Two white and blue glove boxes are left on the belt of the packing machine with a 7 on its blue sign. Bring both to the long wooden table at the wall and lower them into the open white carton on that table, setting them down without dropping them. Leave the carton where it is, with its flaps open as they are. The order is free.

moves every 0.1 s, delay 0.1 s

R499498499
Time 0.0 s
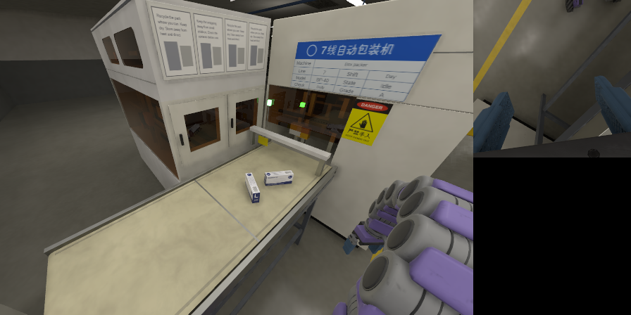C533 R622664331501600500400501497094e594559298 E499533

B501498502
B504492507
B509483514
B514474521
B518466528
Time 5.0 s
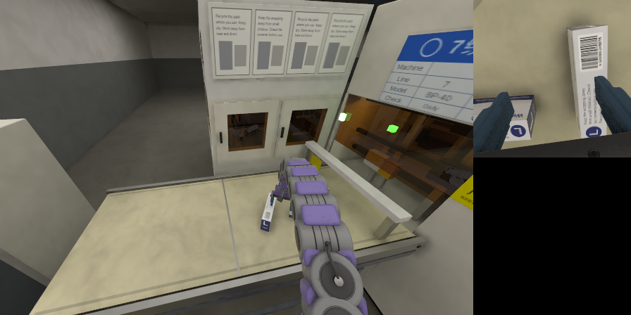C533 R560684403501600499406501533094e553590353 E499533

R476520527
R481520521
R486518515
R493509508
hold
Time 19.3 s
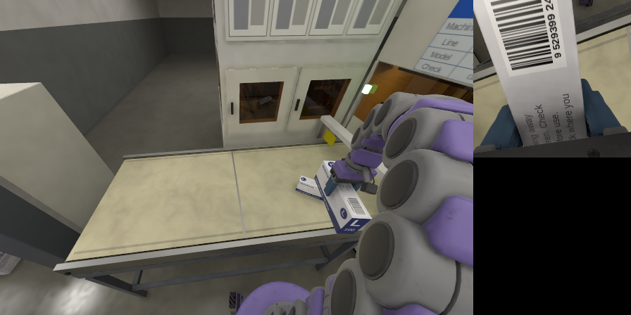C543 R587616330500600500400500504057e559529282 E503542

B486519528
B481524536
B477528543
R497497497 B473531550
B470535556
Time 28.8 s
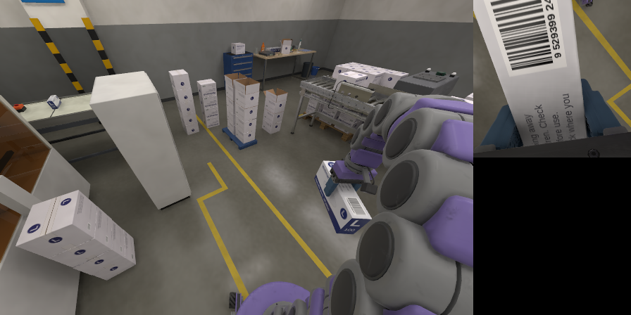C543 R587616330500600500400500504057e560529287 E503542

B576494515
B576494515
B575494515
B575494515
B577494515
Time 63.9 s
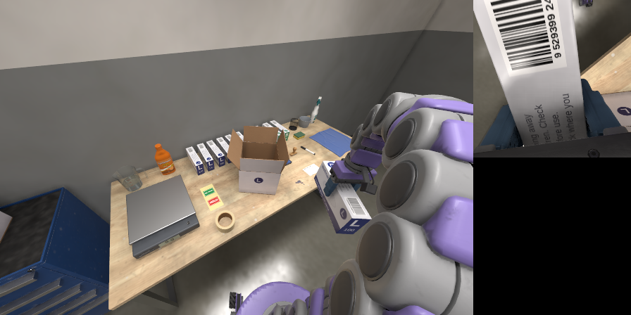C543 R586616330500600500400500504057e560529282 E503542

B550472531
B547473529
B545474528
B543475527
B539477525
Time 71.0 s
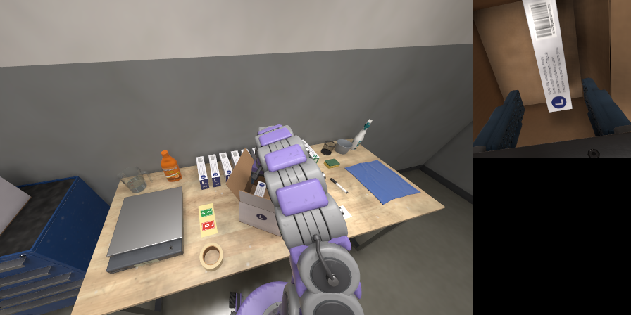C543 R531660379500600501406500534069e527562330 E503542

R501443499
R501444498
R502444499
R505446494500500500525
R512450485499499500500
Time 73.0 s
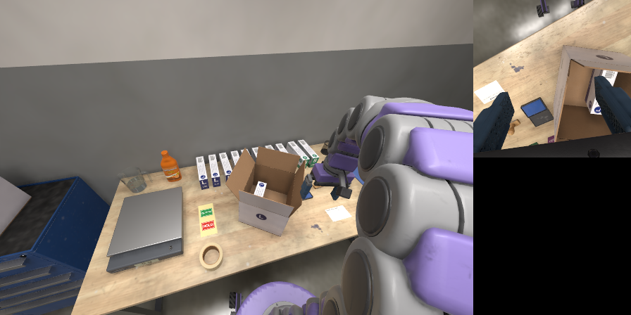C543 R570616328500600501400500504094e549528279 E503542

B500502502
B499506507
B497513516
B494520524
B492527532
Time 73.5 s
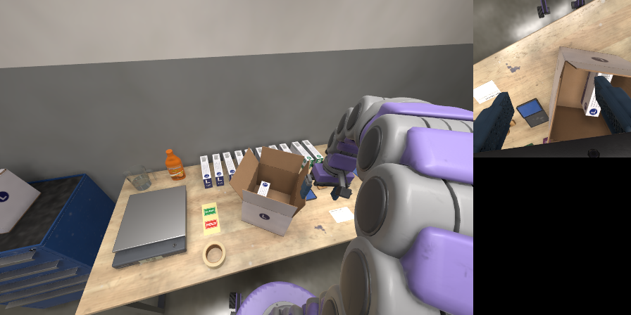C543 R569617327499600500400499504094e545528279 E503542

B490533540
B489538548
B487543555
B485548560
B483552566
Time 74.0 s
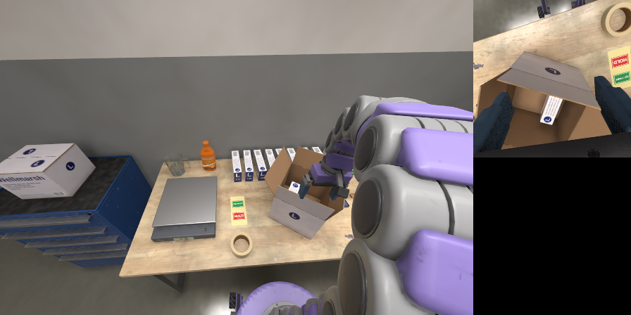C543 R568617327500600500400500504094e545528278 E503542

R499498498 B481556571
B480560575
B479562578
B479564580
R500499498500500500500 B478565582
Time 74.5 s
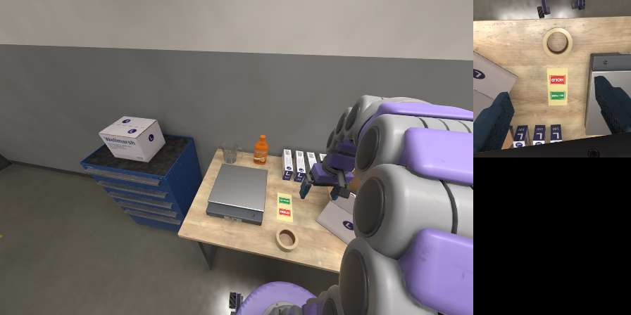C543 R570616327500600500400500504094e548528278 E503542

B478566583
B478565583
B478565582
B478564580
B479562577
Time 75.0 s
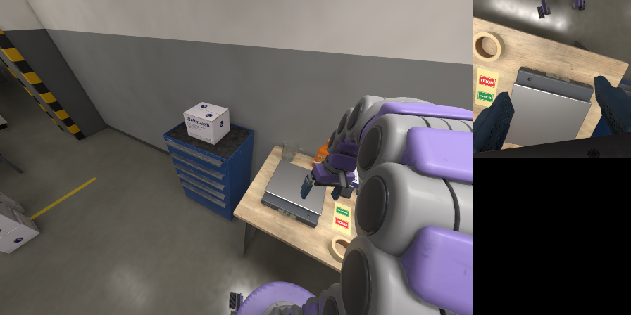C543 R571617327500600500400500504094e549528279 E503542

B481558573
B482554569
B484550563
B486546557
B487541551
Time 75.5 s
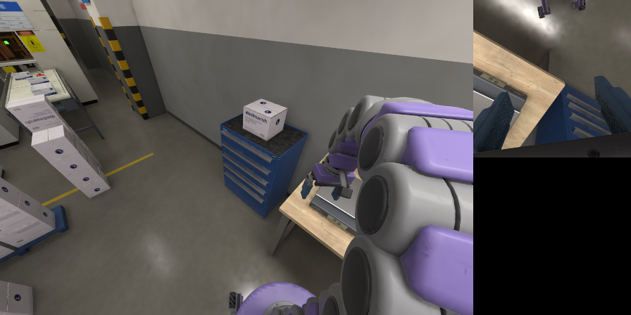C543 R571616327500600500400500504094e551528279 E503542

B489535544
B492529536
B494523529
B495517521
B497510512
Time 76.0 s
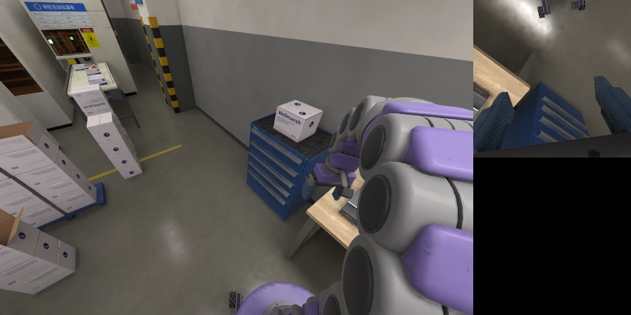C543 R572616327500600500400500504094e552528279 E503542

hold
B502500501
B506500500
B509502501
B512503502
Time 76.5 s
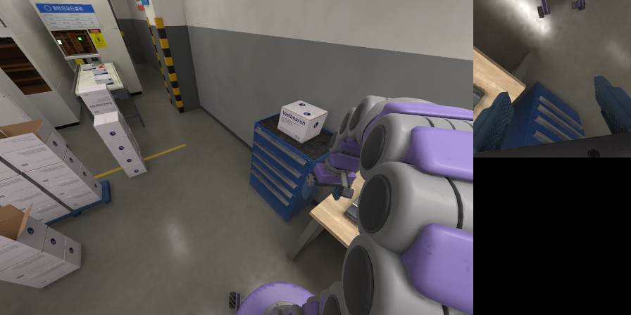C543 R571617328500600500400500504094e549528279 E503542

B516504503
B519505504
B522505504
B525505505
B529506506
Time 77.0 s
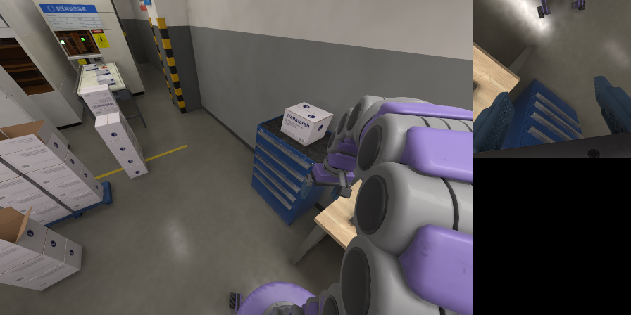C543 R570616328500600500400500504094e549528279 E503542

B532507506
B535507506
B538508507
B541509508
B543510509
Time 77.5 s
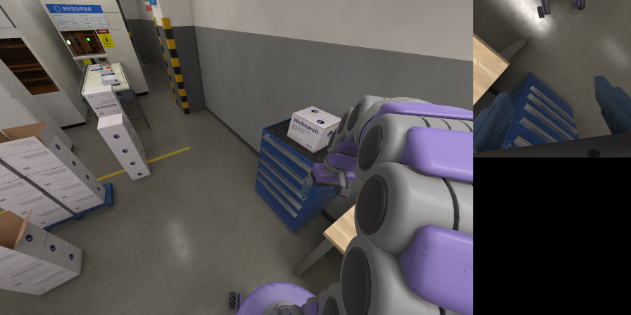C543 R570617328500600500400500504094e548528279 E503542

B546511509
B548512509
B551512510
B553512510
B556512511
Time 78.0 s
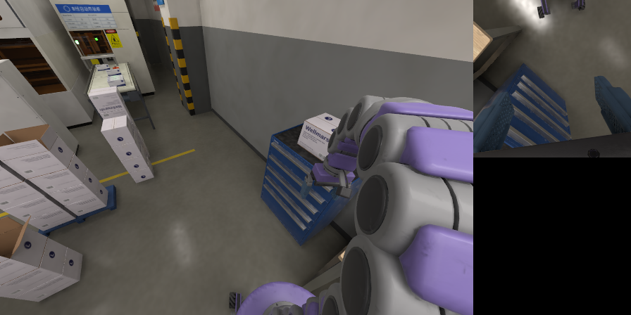C543 R570617328500600500400500504094e549528279 E503542

B558513511
B560514512
B562515512
B565515512
B566515513
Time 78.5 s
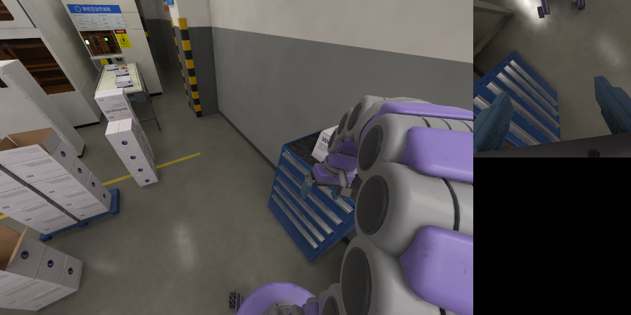C543 R570617328500600500400500504094e549528279 E503542

B567516513
B569516513
B570516513
B571516514
B572517514
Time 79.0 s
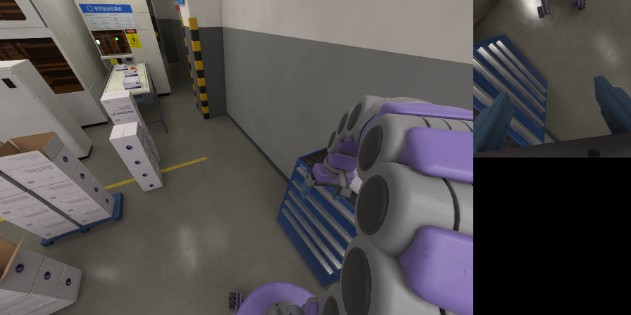C543 R570617328500600500400500504094e549528279 E503542

B572517514
B573517514
B574517514
B575518515
B575518515
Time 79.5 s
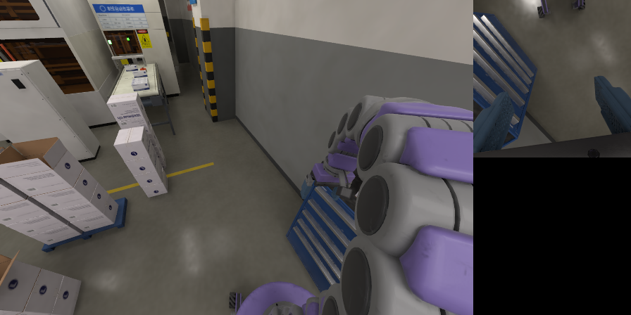C543 R570617327500600500400500504094e548528279 E503542

B575518514
B575517514
B575517515
B574517515
B573517514
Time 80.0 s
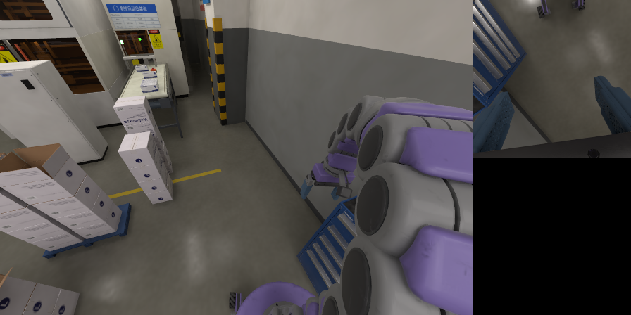C543 R570617327500600500400500504094e549528278 E503542

B573517514
B571517514
B571517514
B570516513
B569516513
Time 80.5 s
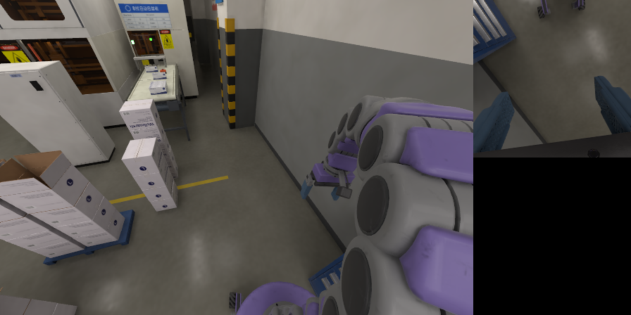C543 R570617327500600500400500504094e549528279 E503542

B568516513
B566515513
B563515512
B562514512
B560514512
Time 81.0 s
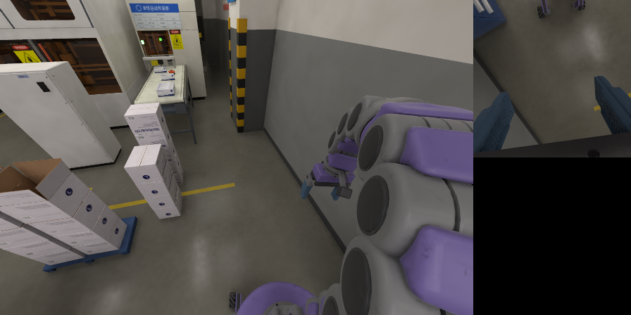C543 R570616327500600500400500504094e549528279 E503542

B558513511
B556513510
B554513510
B551512510
B549511510
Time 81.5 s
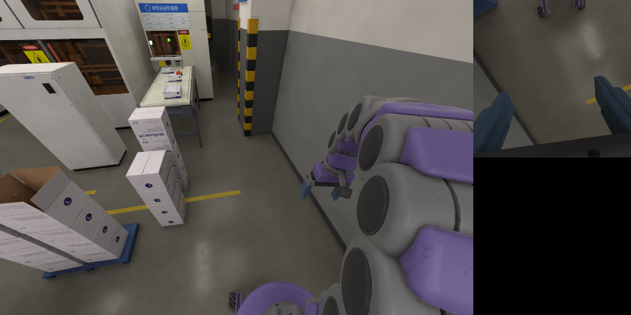C543 R571617327500600500400500504094e549528279 E503542

B546510509
B543510508
B540509508
B538509508
B535508507
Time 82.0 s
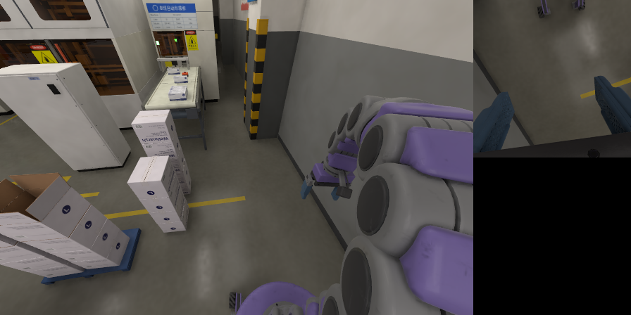C543 R571616327500600500400500504094e549528279 E503542

B531507506
B528506505
B525506505
B522505504
B519504503
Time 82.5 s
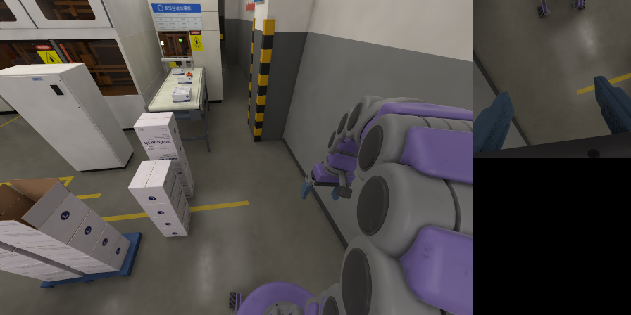C543 R571617327500600500400500504094e549528279 E503542

B516503503
B512503503
B509502502
B505501501
hold
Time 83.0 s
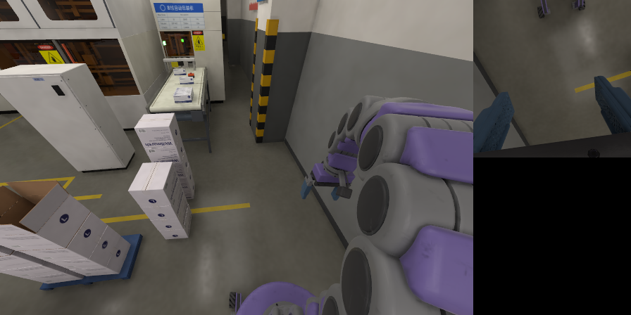C543 R571616327500600500400500504094e549528278 E503542

B502500500
B505499501
B508498503
B511496504
B514495504
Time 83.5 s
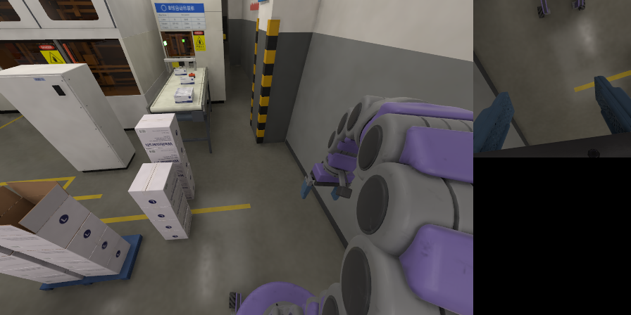C543 R571616328500600500400500504094e550528279 E503542

B518495505
B521494507
B524493508
B527492509
B531491510
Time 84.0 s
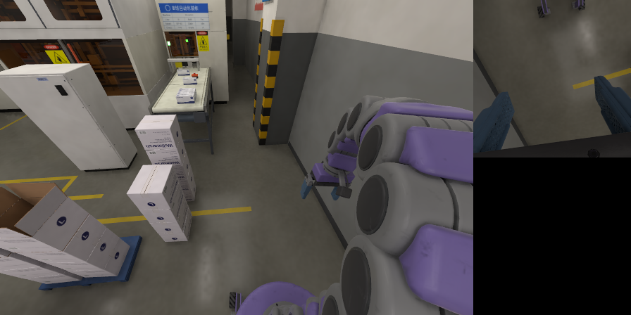C542 R571616328500600500400500504094e549528279 E503542

B534490510
B536489511
B539489512
B542488513
B545487514
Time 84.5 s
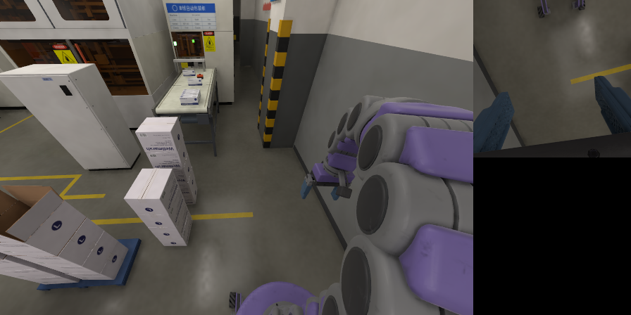C542 R571616328500600500400500504094e549528279 E503542

B548487515
B550486516
B552485517
B554485517
B557484518
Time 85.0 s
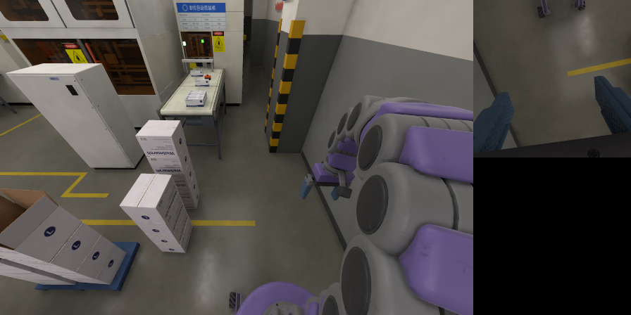C542 R571616328500600500400500504094e549528279 E503542

B559483519
B561483519
B563482520
B564482520
B566482520
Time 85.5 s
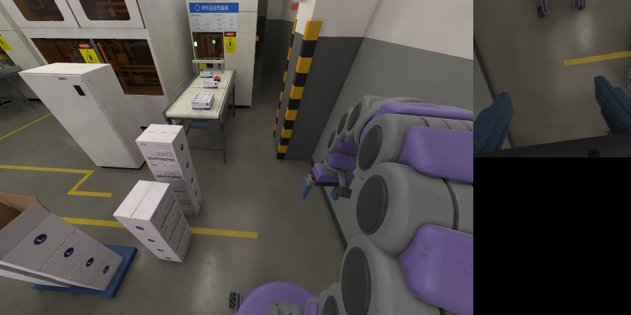C543 R571617328500600500400500504094e549528279 E503542

B567482521
B569481522
B570480522
B571480522
B572480523
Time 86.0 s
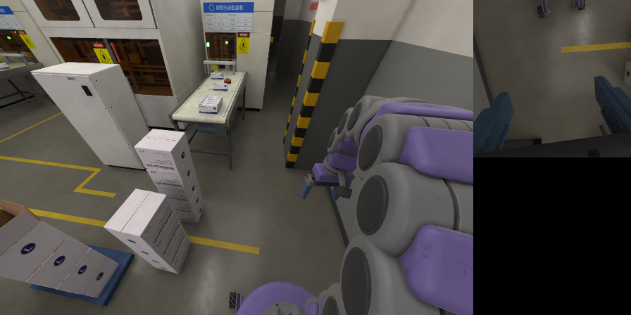C543 R570617328500600500400500504094e549528279 E503542

B573480523
B574480523
B573480523
B574479523
B574479524
